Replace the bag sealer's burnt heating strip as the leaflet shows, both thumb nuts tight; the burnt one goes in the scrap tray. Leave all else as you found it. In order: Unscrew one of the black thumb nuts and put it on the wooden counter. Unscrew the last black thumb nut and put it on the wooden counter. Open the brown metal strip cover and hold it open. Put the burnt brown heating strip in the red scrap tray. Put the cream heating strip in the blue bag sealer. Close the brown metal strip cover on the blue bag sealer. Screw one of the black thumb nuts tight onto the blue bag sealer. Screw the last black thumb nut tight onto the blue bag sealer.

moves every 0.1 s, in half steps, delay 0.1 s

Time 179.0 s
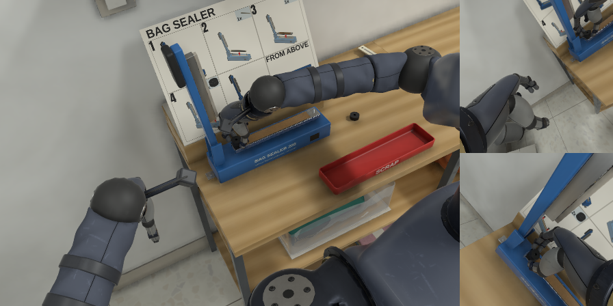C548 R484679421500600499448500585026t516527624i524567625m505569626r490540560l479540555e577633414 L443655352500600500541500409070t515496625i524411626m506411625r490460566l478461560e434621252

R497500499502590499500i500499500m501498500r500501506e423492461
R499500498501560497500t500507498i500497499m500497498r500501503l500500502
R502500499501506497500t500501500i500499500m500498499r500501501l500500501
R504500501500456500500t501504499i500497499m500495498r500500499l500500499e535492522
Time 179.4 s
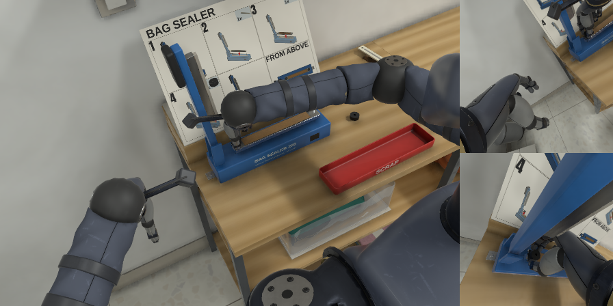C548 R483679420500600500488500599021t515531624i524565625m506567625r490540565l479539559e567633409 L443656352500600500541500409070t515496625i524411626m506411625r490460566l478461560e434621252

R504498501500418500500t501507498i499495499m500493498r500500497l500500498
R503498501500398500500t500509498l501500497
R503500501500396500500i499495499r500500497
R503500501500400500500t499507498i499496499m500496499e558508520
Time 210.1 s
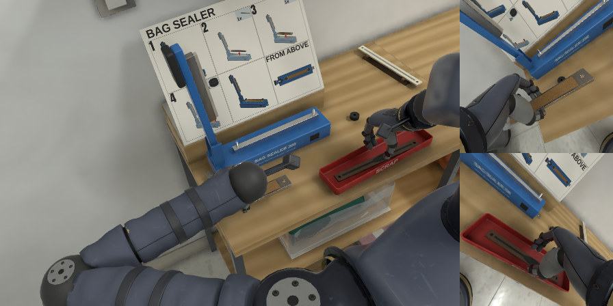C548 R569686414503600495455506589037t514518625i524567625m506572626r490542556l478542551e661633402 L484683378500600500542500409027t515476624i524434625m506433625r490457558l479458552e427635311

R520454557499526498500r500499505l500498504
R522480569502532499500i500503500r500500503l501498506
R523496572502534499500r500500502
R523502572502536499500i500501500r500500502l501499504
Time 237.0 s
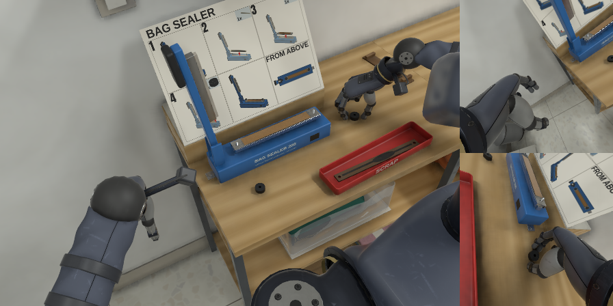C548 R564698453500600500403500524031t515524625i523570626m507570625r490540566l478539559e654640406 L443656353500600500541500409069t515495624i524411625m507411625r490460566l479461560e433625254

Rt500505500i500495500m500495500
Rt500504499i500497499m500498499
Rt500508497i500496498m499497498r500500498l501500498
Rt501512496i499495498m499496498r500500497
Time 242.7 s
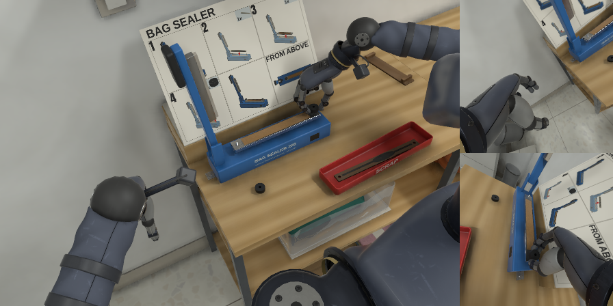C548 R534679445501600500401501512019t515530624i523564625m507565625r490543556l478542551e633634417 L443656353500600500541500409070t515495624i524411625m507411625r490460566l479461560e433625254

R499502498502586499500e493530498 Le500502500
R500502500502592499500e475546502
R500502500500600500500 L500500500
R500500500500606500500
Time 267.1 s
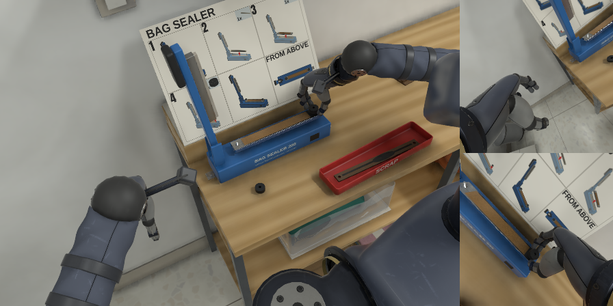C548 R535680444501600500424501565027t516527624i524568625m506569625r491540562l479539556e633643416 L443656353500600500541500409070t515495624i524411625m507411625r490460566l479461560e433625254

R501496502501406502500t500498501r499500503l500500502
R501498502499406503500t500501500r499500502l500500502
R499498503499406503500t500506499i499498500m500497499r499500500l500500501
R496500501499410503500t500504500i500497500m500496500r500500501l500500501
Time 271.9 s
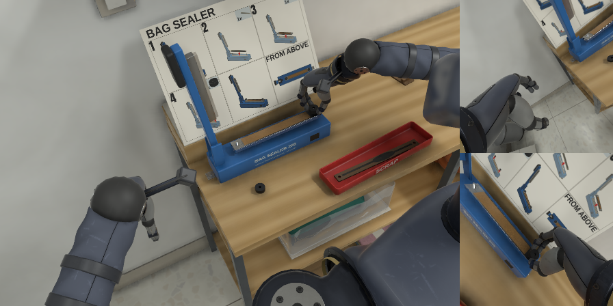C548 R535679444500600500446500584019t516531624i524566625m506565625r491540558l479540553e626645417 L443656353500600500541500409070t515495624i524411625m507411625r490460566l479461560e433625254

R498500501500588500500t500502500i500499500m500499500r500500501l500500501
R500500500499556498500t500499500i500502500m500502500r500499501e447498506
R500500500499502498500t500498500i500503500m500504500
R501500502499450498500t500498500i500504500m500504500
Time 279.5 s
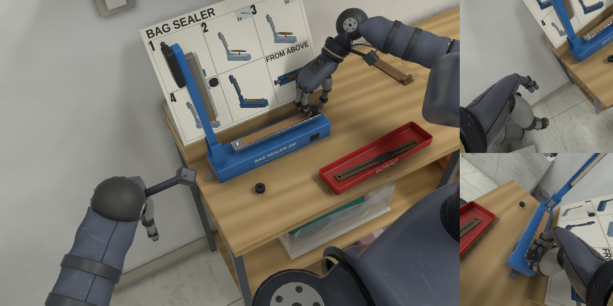C548 R534679445500600500413500450023t515528624i524566625m506566625r490540566l479539560e619643418 L443656353500600500541500409070t515495624i524411625m507411625r490460566l479461560e433625254

R502498499500498500500t500505499i500499499l501500497
Rt500503500
R500500500500504500500t500504500i500498500m500498500r500500497l501501498e505490502
R500498500500524500500t501505499m500497499l500500498e525494498
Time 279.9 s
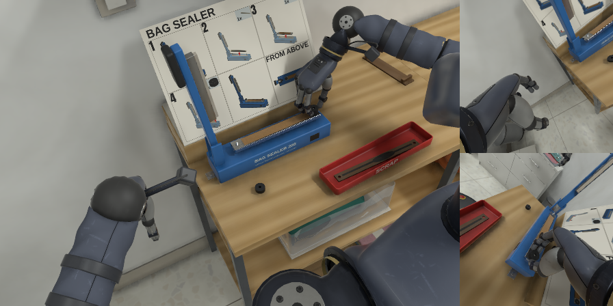C548 R534679445500600500415500448021t515529624i524565625m506566625r490540563l479539557e619643418 L443656353500600500541500409070t515495624i524411625m507411625r490460566l479461560e433625254

R500498500500550500500r500500497l500500498
R500500500500574500500t501507498i499497499m500496499r500500497l500500498
R502500499500588500500l500501498
R501500497500592500500r499501498
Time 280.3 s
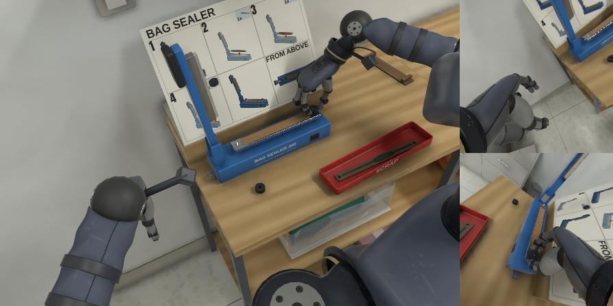C548 R535679445501600500401501488020t515530624i524565625m507565625r491540559l479539554e630643416 L443656353500600500541500409070t515495624i524411625m507411625r490460566l479461560e433625254

R499500498500590500500t501507498i499496499m499495498r499501498l500501498
R499500498500590500500t501508498i499495499e507514495
R500500500500592500500t501509498m499494498r500501498
R500500500500596500500l500501499
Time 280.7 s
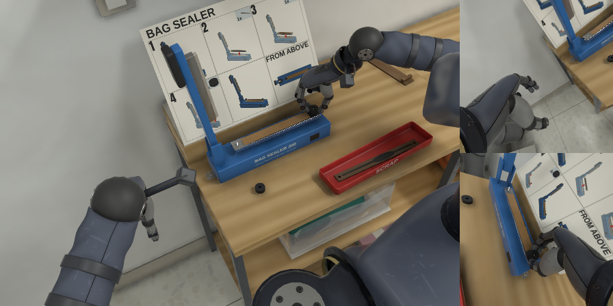C548 R535679444501600500411501545020t515531624i523565625m506565625r490541557l478541552e633643415 L443656353500600500541500409070t515495624i524411625m507411625r490460566l479461560e433625254

R500500500500602500500t501509498r500501499
R499500503500606500500t501508498m500496499
R499500503500594500500t500503499i500498499m500498499
R501500502502572499500t500499500i500501500m500501500l500499501
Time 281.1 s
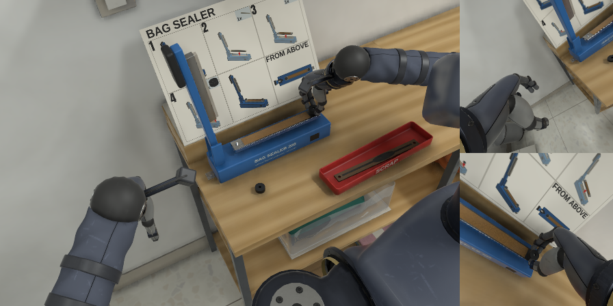C548 R534679444500600499474500597019t515530624i523564625m506565625r490542556l478542551e619646418 L443656353500600500541500409070t515495624i524411625m507411625r490460566l479461560e433625254

R503500501501524497500t500499500i500503500m500502500
R502500499499470498500t501498500i500504500m500504500
R502500499497426499500t501498500
R502500499498402501500m500502500
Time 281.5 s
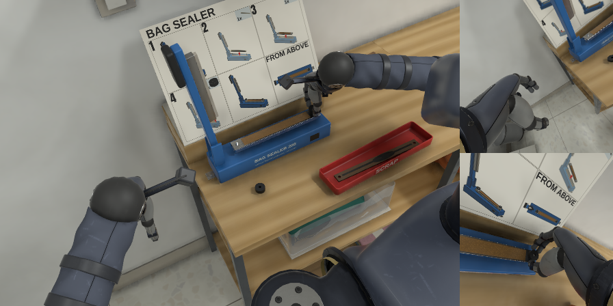C548 R534679444501600500478500597025t515528624i524568625m506567625r490542556l478541552e622646417 L443656353500600500541500409070t515495624i524411625m507411625r490460566l479461560e433625254

R502500499501396502500t500497500m500501500r500499504l501499502e572490488
R500500500501398502500l501499504e556478491
R500498500499404503500i500501500r500497505l501499503
R499498503499406503500m501501500r500499505
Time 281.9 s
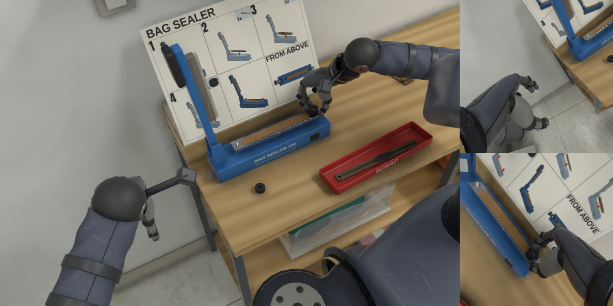C548 R535679444502600500417501556029t515525624i524569625m506569625r490541560l478540555e633643415 L443656353500600500541500409070t515495624i524411625m507411625r490460566l479461560e433625254

R499500503499406503500i500502500r500500506l500500505
R499500503499406503500t500504499i500499500m500499500r500501504l500500504
R498500501499406503500t500503500i500498500m500497500
R498498501501416502500t500504501i500497501m500496501r500500501
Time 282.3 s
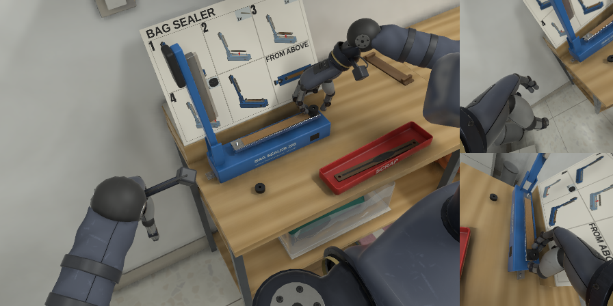C548 R535679445501600500401501489028t515526624i524570625m506569625r490540566l478539559e626644417 L443656353500600500541500409070t515495624i524411625m507411625r490460566l479461560e433625254

R500498500501432502500t500502501i500497501m500496501
R500498500500478500500t500503500i500496500m500496500
R502500499500530500500i500499499m500499499e527496497
R504500499500568500500t500506498i500498499m500497498r500500498l501500499
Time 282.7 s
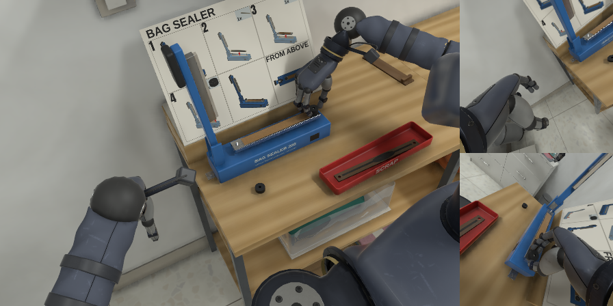C548 R534679445500600500409500458022t515528625i524565625m506565626r490540566l478539559e623644418 L443656353500600500541500409070t515495624i524411625m507411625r490460566l479461560e433625254

R502500499500586500500t501510497i499497499m500496498r500500497l501500497
R499500498500594500500t501510497i499495499m500494498
R499500498500594500500t502509498r500500497
R500500500500592500500t503507498i499496499r500500497l501500498
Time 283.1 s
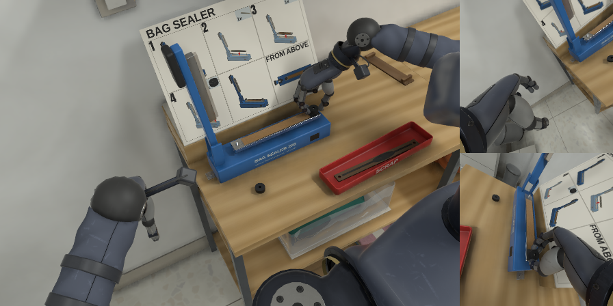C548 R535679444501600500402501521020t513531624i524565625m507566625r490540563l479539557e633643415 L443656353500600500541500409070t515495624i524411625m507411625r490460566l479461560e433625254

R500500500500594500500t504505499i500498499m499495498l501501498
R500500500500596500500r500500497l500501498
R500500500500602500500t505506499r500500497l500500498
R500498500502606499500t503506499i499497500m500496499l500500498
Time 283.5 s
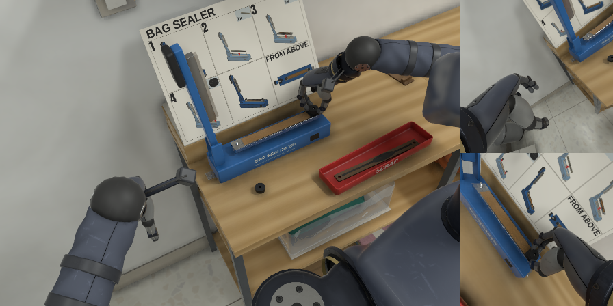C548 R535679444500600499439501579020t514531624i524565624m506565625r490540560l479540554e628643417 L443656353500600500541500409070t515495624i524411625m507411625r490460566l479461560e433625254

R499498498502594499500t501502500i499499500m500499500r500501500l501500500
R495498498500574500500t500499500i499500500m500502501r500500502l500500501
R497500499499524498500t501498500i500502500m500503500
R500502500499470498500t501497500i500503500m500504500l500500501
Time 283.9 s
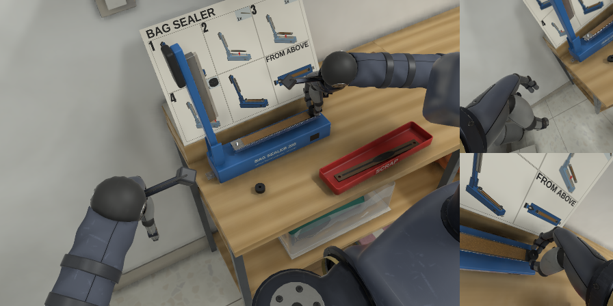C548 R534679444499600500496500600022t513529624i524566625m506565625r491540560l479540554e616645418 L443656353500600500541500409070t515495624i524411625m507411625r490460566l479461560e433625254

R503502501499428498500
R503500501500402500500t500498500i501500500
R502500499500396500500t501497500i500501500r500500502l500500502e570488488
R502498499498400501500m500501500l500499503e554478492
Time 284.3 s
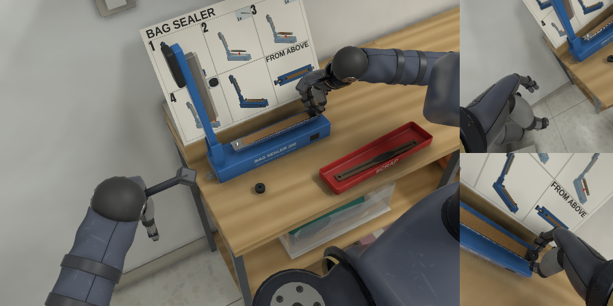C548 R535679444501600500443501582027t514527624i524568625m506569625r490540561l479540555e630643416 L443656353500600500541500409070t515495624i524411625m507411625r490460566l479461560e433625254

R501498502499404503500
R501498502499408503500r500500502l500499503
R501498504499410503500i500501500r500500503
R499498503499408503500t501504500i500499500m500498500
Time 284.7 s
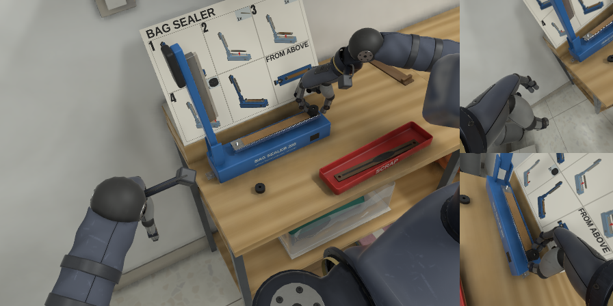C548 R535679444501600500403501525030t515525624i524569625m506570625r491540564l479539558e632642416 L443656353500600500541500409070t515495624i524411625m507411625r490460566l479461560e433625254

R498498501501406502500t500503500i500498500m500497500
R498498501501414502500t500504500i500496500m500496500
R498500501500428500500t500503500i500496500m500496500
R500500500500454500500i500496500m500496500
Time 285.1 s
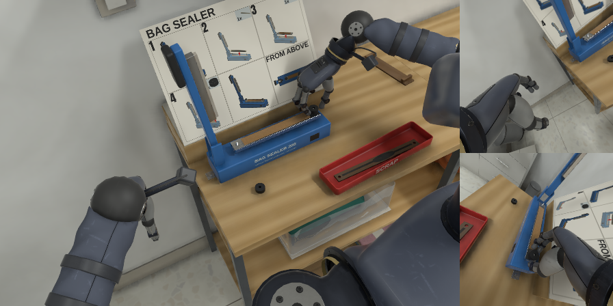C548 R534679445500600500408500460024t515528624i524567625m506566625r491540566l478539559e621643418 L443656353500600500541500409070t515495624i524411625m507411625r490460566l479461560e433625254

R500500500500482500500t500501500i500501500m500499500
R500500500500496500500t500505498i499499499m500499499r499501498l500501499
R502500499t500509498i499498499m500498499r500500497l501501497
Rt500504499i500499500m500499499
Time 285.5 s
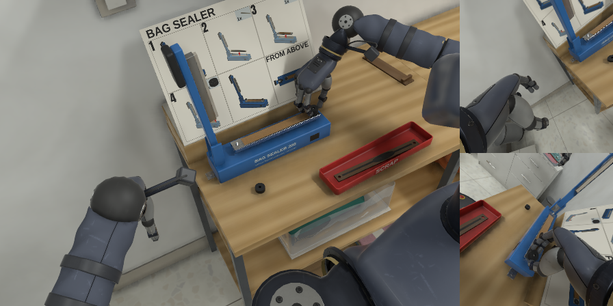C548 R534679445500600500415500447022t515529624i523566625m506565625r490540565l478539559e618643418 L443656353500600500541500409070t515495624i524411625m507411625r490460566l479461560e433625254

R500500500500520500500t500504499i500498500m500497499r500500497e521494499
R500500500500546500500t500505499i500497500r500500497l500500498
R502500499500570500500l500500498
R502500499500586500500r500500497l500500498
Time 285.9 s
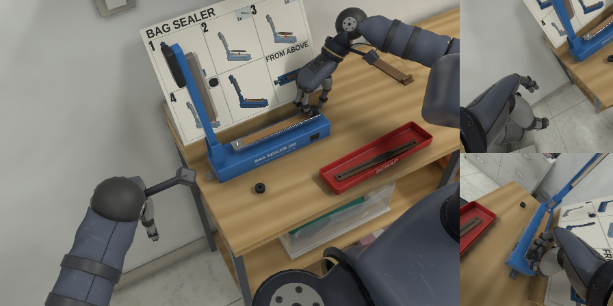C548 R534679445500600500405500469020t514530624i524565625m506565625r490540561l479540555e626643417 L443656353500600500541500409070t515495624i524411625m507411625r490460566l479461560e433626254

R500500500500592500500t503507499i499497499m500496499l500501498
R499500498500590500500i499496499m500495499r500501497l500501498
R499500498500588500500t505508498l500501498e511514494
R499500496500592500500t506509498i499495499l500501498
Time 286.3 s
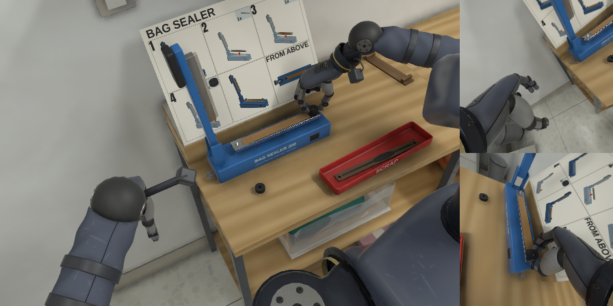C548 R535679445501600500406501534019t512531624i524565625m506564625r490541558l479541553e633643415 L443656353500600500541500409070t515495624i524411625m507411625r490460566l479461560e433626254

R500500500500596500500m500495498r499501499
R498500501500600500500t506509498
R498500501500606500500
R497500499500598500500t504504499i499498499m500499499
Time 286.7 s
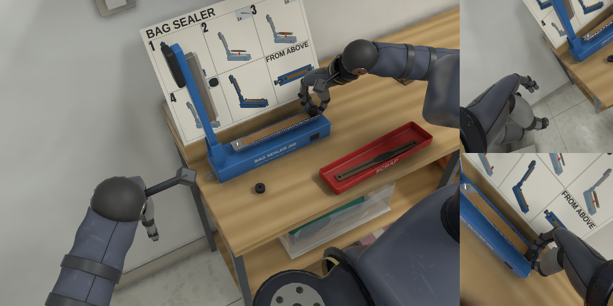C548 R535679445500600499444500583018t511531624i524565625m506563625r490541557l478542551e628644416 L443656353500600500541500409070t515495624i524411625m507411625r490460566l479461560e433626254

R495500498501580497500t502500500i500500499m500502501r501500500
R495500498501536497500t501498500i500502500m500505501
R497498499499480498500t502497500i500503500m500505501
R502500499499434498500t502496500i500504500m500505500
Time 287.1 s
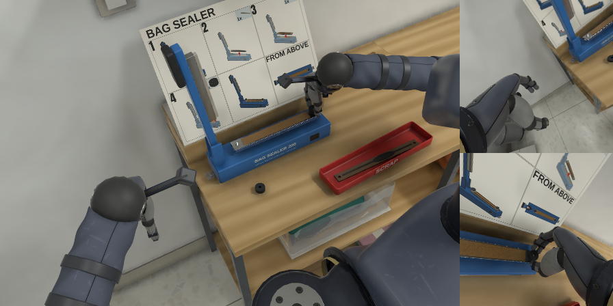C548 R534679444500600500492500600022t510529624i524566625m506566625r491541557l478542551e618646418 L443656353500600500541500409070t515495624i524411625m507411625r490460566l479461560e433626254

R504500499499406498500i500503500
R504500501498398501500t501497500m500502500r500499502l500499501
R502500499498400501500t502498500r499499502l500498504e558480490
R500500500499402503500r499499506l500499503
